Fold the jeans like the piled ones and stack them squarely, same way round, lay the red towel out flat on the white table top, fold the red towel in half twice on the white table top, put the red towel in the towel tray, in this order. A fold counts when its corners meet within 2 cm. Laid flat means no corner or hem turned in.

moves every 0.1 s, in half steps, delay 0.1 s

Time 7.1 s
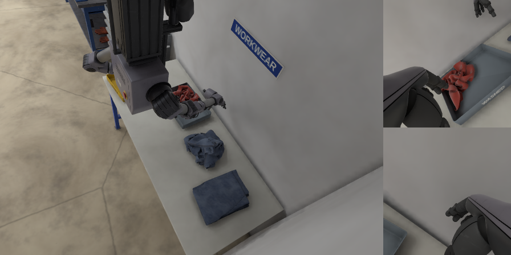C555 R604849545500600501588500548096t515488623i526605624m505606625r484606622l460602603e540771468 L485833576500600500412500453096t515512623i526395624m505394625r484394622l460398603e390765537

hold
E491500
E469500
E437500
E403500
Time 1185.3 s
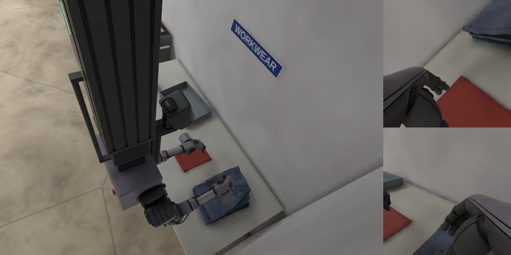C555 R607862401477587543572486568032t515523624i523570625m505570625r487570621l467571609e527826333 L571886461501600501404501472096t515510623i526398626m505396625r484396622l461401605e482826411

R441486454502490492500 L500528500
R437494449502488492500 L498526499
R433500447502486492500 L498524499
R435500448504486493500 L500522500
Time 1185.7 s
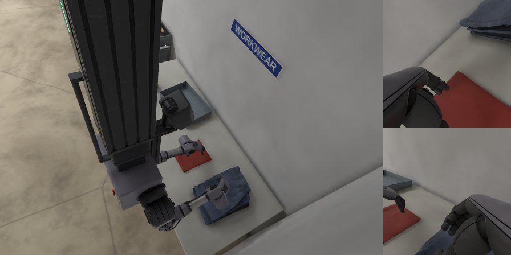C555 R596858392479588542567482572032t515523624i523570625m505570625r487570621l467571609e515829325 L571892461501600501404502472096t515510623i526398626m505396625r484396622l461401605e482826412

R437504445504488493500 L500520500
R440506444501488494500 L500518500
R440508444500488496500 L501516498
R440508447502490496500 L500516500
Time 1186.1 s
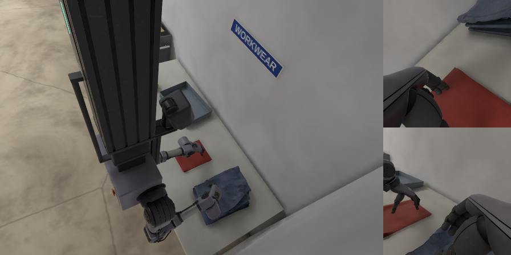C555 R582858381480589542559477577032t515523624i523570625m505570625r487570621l467571609e504830311 L571897461501600501404502472096t515510623i526398626m505396625r484396622l461401605e483825413

R441510445503490495500 L500516500
R442508448501490494500 L500516500
R464504466 L500510500
R488502489
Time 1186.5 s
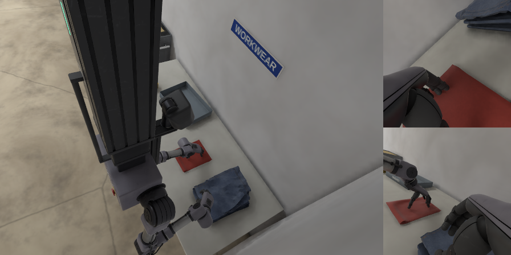C555 R569860369481589541552474581032t515523624i523570625m505570625r487570621l467571609e494827294 L571900461501600501404502472096t515510623i526398626m505396625r484396622l461401605e484825414

hold
L502500501
hold
hold
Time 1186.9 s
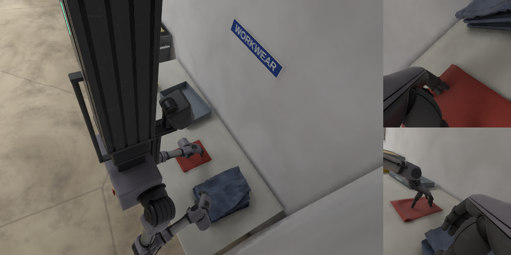C555 R568860368481589541551473582032t515523624i523570625m505570625r487570621l467571609e493826292 L571901461501600501404502472096t515510623i526398626m505396625r484396622l461401605e484825414

hold
hold
L500504500
L500510500
L500514500
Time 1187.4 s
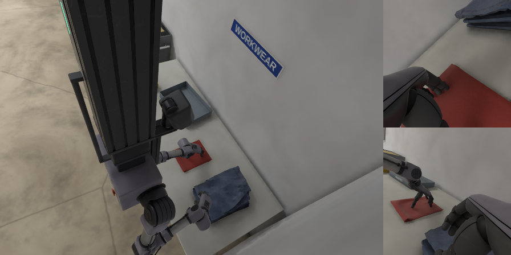C555 R568860368481589541551474582032t515523624i523570625m505570625r487570621l467571609e493826292 L571901461501600501404502472096t515510623i526398626m505396625r484396622l461401605e484825414

L500510500
hold
L496506498t500498501i500497499
L496504498
L496504498t500497501
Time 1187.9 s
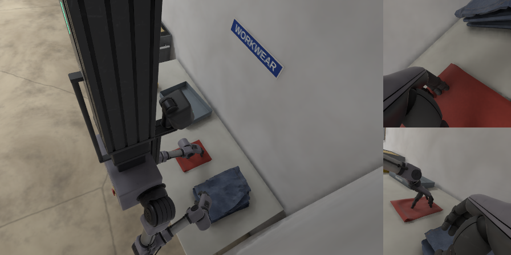C555 R568860368481589541551474582032t515523624i523570625m505570625r487570621l467571609e493826292 L571902462502600501404502472096t515511623i526398626m505397625r484396622l461401605e484825415

L496504498
Li500499500
Lm500499501
hold
Lt501498500
L496504498500504500500
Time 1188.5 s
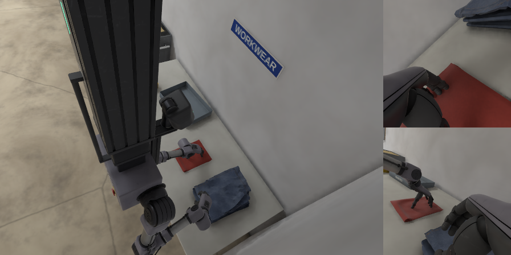C555 R568860368481589541551474582032t515523624i523570625m505570625r487570621l467571609e493826292 L571902462501600501404502472096t515510624i526396625m505396626r484396622l461401605e484825415

L494504494500512500500
L492504493498516499500
L490504492498518499500m500501499
L489504491499518502500
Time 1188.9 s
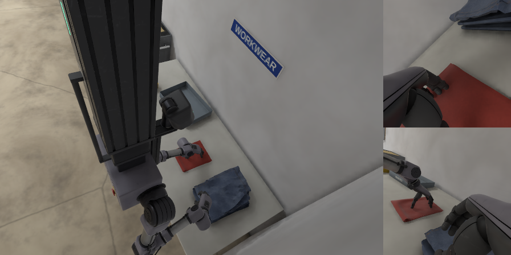C555 R568860368481589541551474582032t515523624i523570625m505570625r487570621l467571609e493826292 L570902461502600501402502480096t516508624i526396625m505395626r484396622l461401605e483825415

L489504491499518502500t499498500
L489504491500520500500t499498500
L486504492500520500500t499498500
L484504491498518499500
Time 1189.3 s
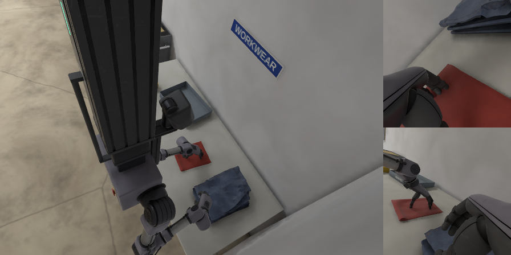C555 R568860368481589541551474582032t515523624i523570625m505570625r487570621l467571609e493826292 L569902459502600501400502494094t516506624i526396625m505396625r484396622l461401605e482826416

L484504491498518499500
L483504493500518500500m500501501
L484504491500520500500
L482504490498518499500
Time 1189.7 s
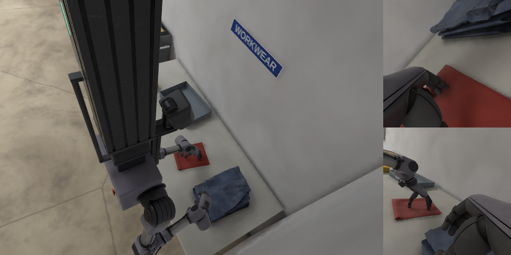C555 R568860368481589541551474582032t515523624i523570625m505570625r487570621l467571609e493826292 L566902458501600501400501506093t515505624i526396625m505396625r484396622l461401605e480826418

L481504489498518499500
L480506491500518500500
L480506491500520500500t501501500
L484504491500514500500
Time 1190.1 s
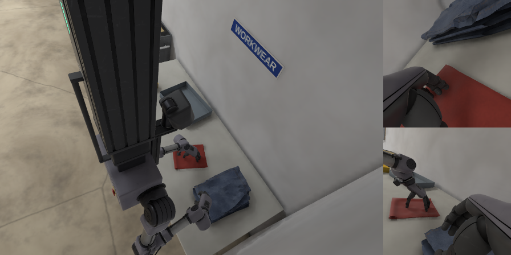C555 R568860368481589541551474582032t515523624i523570625m505570625r487570621l467571609e493826292 L563902456502600501402502519093t515504624i526396625m505396626r484396622l461401605e477827419

L489504494497508501500
R498500499 Lm500500499
hold
L496504498500500500500
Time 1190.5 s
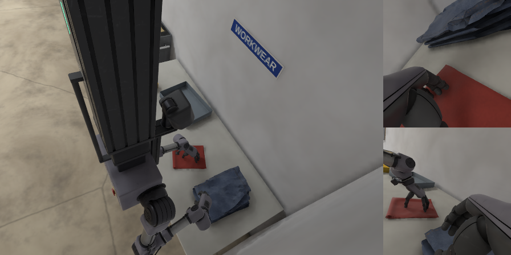C555 R568860368481589541551474582032t515523624i523570625m505570625r487570621l467571609e493826292 L561902456502600500403502524093t515505624i526396625m505396625r484396622l461401605e476827420

hold
Lt501501500
Lm500500501
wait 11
Lm500500499
hold
hold
hold
Lm500500501
hold
hold
hold
hold
hold
hold
hold
hold
L491504495500506500500
L483504493500514500500
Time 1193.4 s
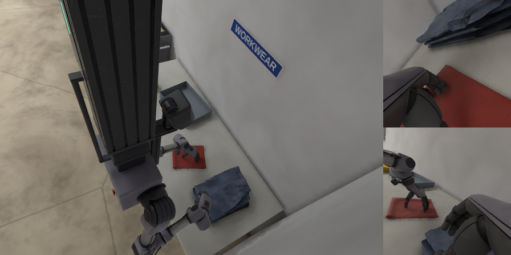C555 R568860368481589541551474582032t515523624i523570625m505570625r487570621l467571609e493826292 L561902455502600500403501526094t516505624i526396625m505396625r484396622l461401605e476827420

L476504489500520500500
L474504490498522499500
L476506489498522499500
L476504489500522500500
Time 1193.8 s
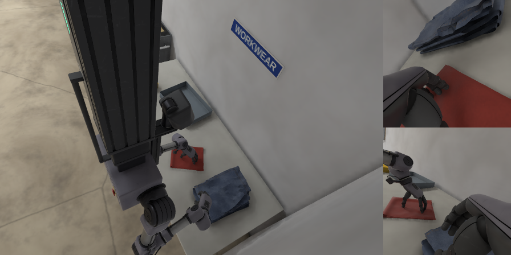C555 R568860368481589541551474582032t515523624i523570625m505570625r487570621l467571609e493826292 L557902454502600500407502538093t516505624i526396625m505396625r484396622l461401605e474828421

L475504488500522500500m500501499
L473506487497522501500
L474504490497522501500
L475504488500520500500
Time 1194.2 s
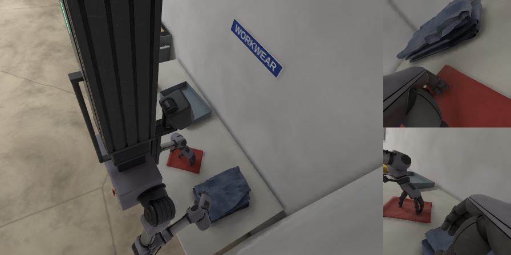C555 R568860368481589541551474582032t515523624i523570625m505570625r487570621l467571609e493826292 L553902452502600500415501552093t516505624i526396625m505397625r484396622l461401605e472828422

L473504487500522500500m500499501
L471504486498522499500
L472504489498522499500
L472504489499522502500
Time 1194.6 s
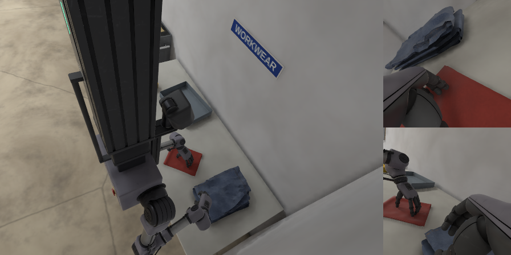C555 R568860368481589541551474582032t515523624i523570625m505570625r487570621l467571609e493826292 L548902450502600500423502564094t516505624i526396625m505396625r484396622l461401605e470828422

L472504489499520502500
L472504489498522499500
L470504488498522499500
L470504488499522502500
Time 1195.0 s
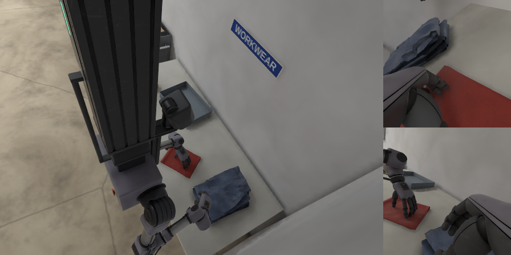C555 R568860368481589541551474582032t515523624i523570625m505570625r487570621l467571609e493826292 L543902448502600500434502575094t516505624i526396625m505396625r484396622l461401605e468829423

L468504487499522502500
L470504488499522502500
L468504487497522501500
L470504488498522499500
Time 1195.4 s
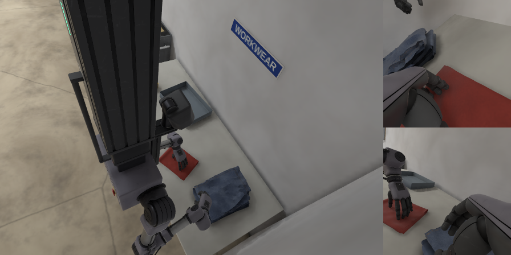C555 R568860368481589541551474582032t515523624i523570625m505570625r487570621l467571609e493826292 L537902446501600500447501585094t516505624i526396625m505396625r484396622l461401605e466829423

L468504487500522500500
L467504489499522502500
L468504487499522502500
L469504490499520502500
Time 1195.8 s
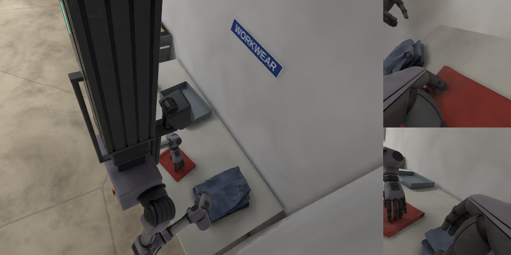C555 R568860368481589541551474582032t515523624i523570625m505570625r487570621l467571609e493826292 L531902443502600499461501592094t515506624i526396625m505396625r484396622l461401605e464829422

L468504487499520502500
L467504489500522500500
L467504486500518500500
L467504486499514502500
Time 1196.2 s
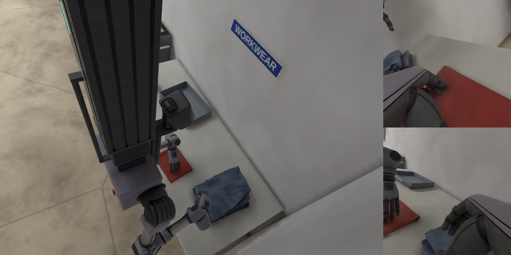C555 R568860368481589541551474582032t515523624i523570625m505570625r487570621l467571609e493826292 L525902441502600499475501597094t515506624i526396625m505396625r484396622l461401605e462830421

L467504486499510502500
L465504485499506502500m500500499
L464504482
L464504482
